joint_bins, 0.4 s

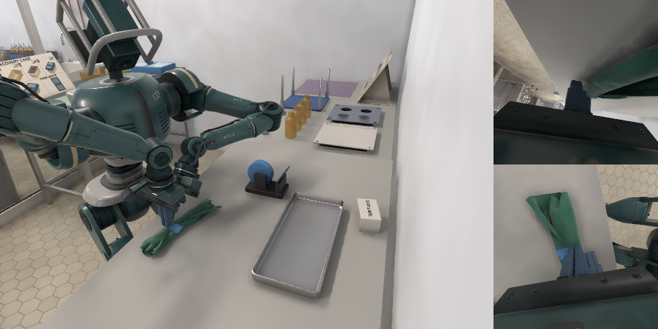R joints 127 28 -132 126 -67 55 159, 325 -115 916, -9 1 -100, -99 -13 8, 2. L joints 77 26 -97 130 52 -50 33, 294 -87 898, 11 -67 -73, 99 17 0, 0. Torso joints 357. Base. Camera 933 -485 1440, -57 67 -48, 77 63 -5

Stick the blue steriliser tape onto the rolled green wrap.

127 127 127 128 126 126 129 8 128 128 128 128 128 128 128 4 128 128 128 128
